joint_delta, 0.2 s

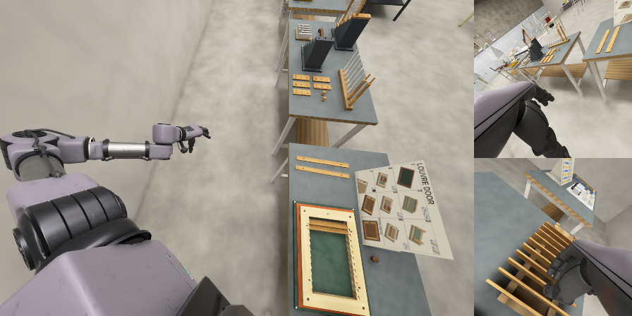R joints -39 47 96 31 -77 156, 133 -584 92, 18 11 -98, -79 -57 -21, 14, tips 15 32 125, 22 61 125, 5 61 125, -11 40 66, -27 38 59. L joints -44 71 121 14 -35 59, 361 437 259, 0 0 -100, -100 0 0, 96, tips 15 12 123, 26 -105 124, 5 -106 125, -16 -106 122, -40 -102 103. Torso joints 743. Base. Camera 204 40 954, 30 27 -92, 67 -74 0

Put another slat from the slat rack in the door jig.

R445529473508536507499t500500500i500500500m500500500r500500500l500500499 L500500500498500502500 B500500500
